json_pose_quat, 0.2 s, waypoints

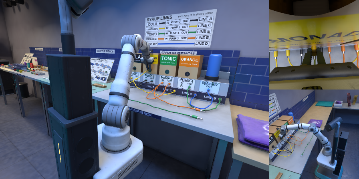R 682 262 208, 46 7 -88, 15 -99 0, 14. Base. Camera -331 -458 348, 72 64 -27, 67 -74 4
{"arm": {"position": [0.682, 0.262, 0.208], "rotation": [0.017, -0.968, -0.071, -0.241], "gripper": 0.014}, "base": [0.000, 0.000, 0.000]}

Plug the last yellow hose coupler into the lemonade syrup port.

{"arm": {"position": [0.681, 0.262, 0.208], "rotation": [0.019, -0.966, -0.071, -0.249], "gripper": 0.000}}
